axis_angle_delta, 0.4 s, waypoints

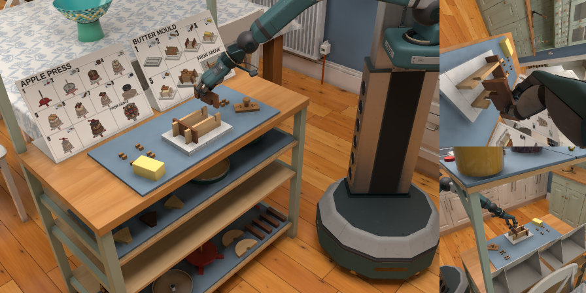R 189 -762 152, -37 -41 -84, 72 -69 2, 5, tips 15 34 124, 21 53 126, 4 55 126. Base. Camera 1629 -604 961, -81 -6 -59, -5 100 -4

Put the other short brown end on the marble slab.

position: 2.3 0.4 -1.1; rotation: -0.08 -0.20 0.98 1.4; gripper: 0.0; thumb: 0.3 1.4 -0.4; index: -0.1 -1.3 -0.6; middle: 0.0 -0.3 -0.1
